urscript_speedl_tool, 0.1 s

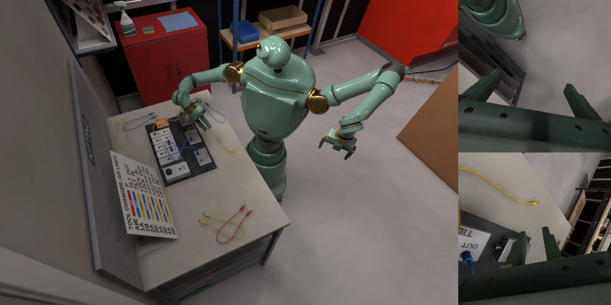R -121 1019 933, 63 70 -35, 72 -69 -10, 28. L 476 902 681, 5 99 13, 86 3 -51, 110. Base. Camera 2020, 0 80 60, 100 0 0

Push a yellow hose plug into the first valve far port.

speedl(in_tool([0.003, 0.048, 0.129, 0.02, -0.09, -1.31]), a=5) # right
rq_move(191) # right
speedl(in_tool([0.000, 0.000, 0.000, 0.00, 0.00, 0.00]), a=5) # left
rq_move(0) # left
set_base([0.000, 0.000, 0.00])
